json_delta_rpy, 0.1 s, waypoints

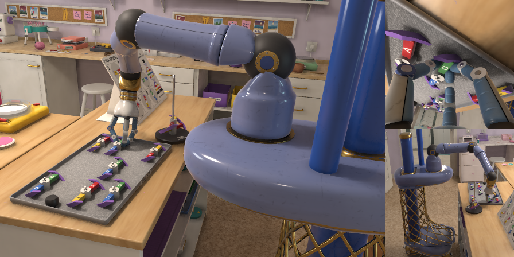R 513 -241 781, 2 29 -96, -100 7 0, 13, tips 0 -26 147, 8 4 147, -8 5 147. Base. Camera 84 736 1270, 17 -91 -38, -98 -20 4

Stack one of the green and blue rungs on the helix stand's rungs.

{"arm": {"position": {"x": -0.1, "y": -0.2, "z": 0.0}, "rotation": {"roll": -0.4, "pitch": -0.2, "yaw": -0.3}, "grip": 0.00, "thumb": {"thumb_x": 0.0, "thumb_y": 5.0, "thumb_z": 0.0}, "index": {"index_x": -4.0, "index_y": -2.0, "index_z": 0.0}, "middle": {"middle_x": 4.0, "middle_y": -3.0, "middle_z": 0.0}}, "base": {"forward": -0.1, "left": -0.2, "turn_left": 0.0}}
